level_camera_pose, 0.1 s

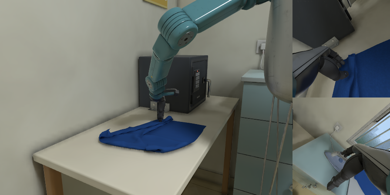R 677 -124 947, 0 100 0, 51 0 86, 96, tips 15 -12 123, 21 106 124, 4 106 125. L 66 322 953, 0 100 -1, -11 -1 -99, 24, tips 15 -27 124, 21 -66 126, 4 -66 126. Camera 1091, 0 23 97, 100 1 0
R669469487500600500551500586096t500500500i500500500m500500500 L516581488500600499489499401024t500500500i500500500m500500500

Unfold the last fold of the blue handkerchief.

L517581488500600499489499401024m500499500
